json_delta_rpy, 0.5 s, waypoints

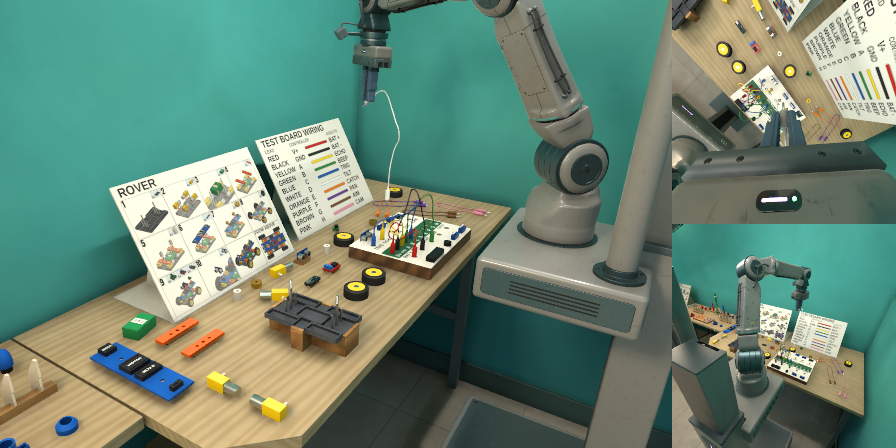R 554 -27 405, 2 5 -100, 85 -52 -1, 10. Base. Camera -73 1168 609, 47 -80 -38, -85 -52 2

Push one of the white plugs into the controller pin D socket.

{"arm": {"position": {"x": -69.1, "y": -190.7, "z": -39.4}, "rotation": {"roll": -6.9, "pitch": 4.0, "yaw": -20.1}, "grip": 0.00}}
